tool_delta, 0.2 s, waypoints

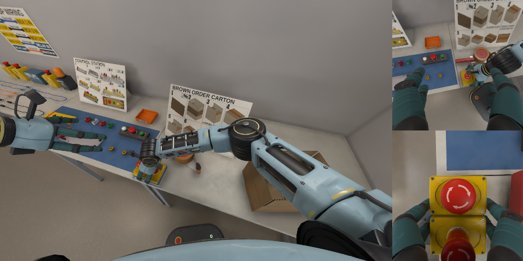R -215 590 250, -29 95 10, 31 0 95, 84, tips 19 -49 131, 19 51 131, -19 51 131, -19 -50 132. L -325 301 238, 32 76 56, 87 -1 -49, 112, tips 18 66 131, 19 -66 131, -19 -66 131, -19 66 131. Base. Head -6 50. Camera 1485, 0 77 64, 100 0 0

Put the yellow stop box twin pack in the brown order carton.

R511500465500500500485t500537495i500446488m500445487r500553488 L500500500500500500499t500500500i500500500m500500500r500500500 B500500500
